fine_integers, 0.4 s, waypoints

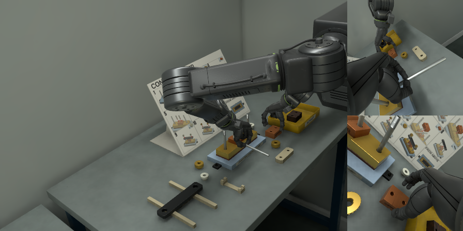R 409 -175 40, 3 0 -100, 100 -2 3, 55, tips 13 6 105, 20 73 106, 6 73 105, -9 34 56, -18 33 50. L 369 69 98, -17 0 -98, 1 100 0, 0, tips 14 -30 91, 16 -45 93, 6 -36 55, -8 -34 50, -18 -33 45. Base. Camera -260 971 832, 64 -60 -48, -72 -68 -11
40932,-17547,3959,22299,21801,362,5500,1252,554,10465,2014,7294,10565,562,7334,10541,-852,3401,5565,-1771,3319,4978,36916,6929,9794,-174,-29679,-52,0,1433,-3049,9088,1567,-4453,9266,562,-3648,5451,-815,-3371,4962,-1783,-3348,4478,0,0,0

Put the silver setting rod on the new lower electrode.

40853,-17554,3960,22156,21862,305,5549,1264,543,10513,2005,7261,10562,559,7339,10537,-854,3399,5564,-1829,3324,4902,44493,327,10794,-161,-29678,32,0,1835,-5047,7686,2070,-2454,7565,562,-3748,5251,-815,-3471,4762,-1745,-3358,4436,0,-5,0
